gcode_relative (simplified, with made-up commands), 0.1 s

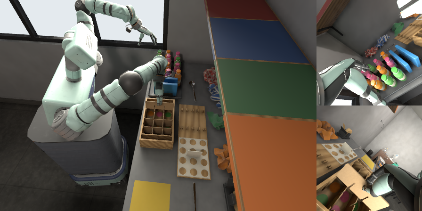R 501 -33 928, -2 -19 -98, -14 -97 19, 0, tips 13 34 103, 17 43 105, 5 44 104. L 446 341 1051, 0 0 -100, -100 0 0, 81, tips 13 10 103, 18 -89 104, 3 -90 105. Base. Camera 450 -633 1645, 5 63 -77, 100 -6 1

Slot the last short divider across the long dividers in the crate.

T1 G91 G1 X-0.4 Y-0.5 Z-1.8 A0.1 B-0.2 C0.0 S0.0
